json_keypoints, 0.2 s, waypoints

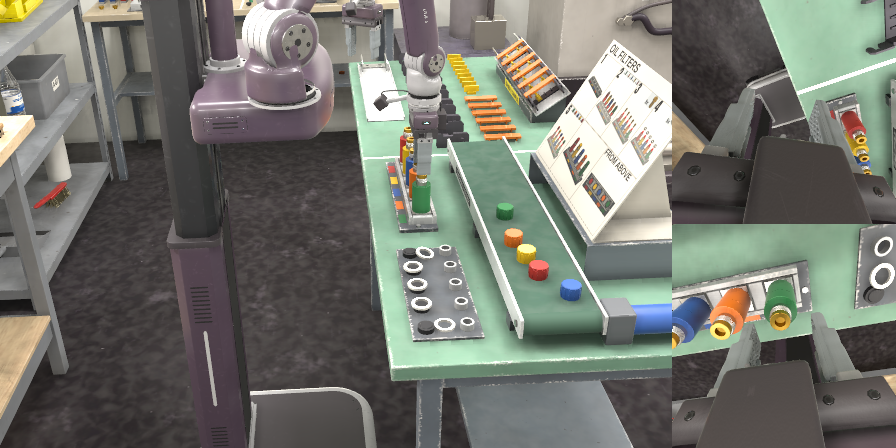R 334 -8 1005, -1 0 -100, -2 -100 0, 53. L 245 477 1110, 0 1 -100, 84 -54 0, 57. Base. Camera 118 -1517 1683, 2 88 -47, 100 -4 -4
{"right": {"points": [335.2, -7.0, 1124.8, 334.5, 28.9, 1004.6, 333.2, -44.0, 1004.9]}, "left": {"points": [245.3, 476.2, 1229.6, 277.3, 456.1, 1109.4, 212.9, 497.8, 1109.7]}, "base": [0.0, 0.0, 0.000]}

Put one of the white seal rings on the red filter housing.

{"right": {"points": [338.9, -36.3, 1136.3, 335.0, -0.8, 1016.1, 329.7, -73.5, 1016.9]}, "left": {"points": [245.0, 476.1, 1229.7, 277.0, 455.9, 1109.5, 212.7, 497.7, 1109.9]}, "base": [-0.1, -0.1, 0.000]}
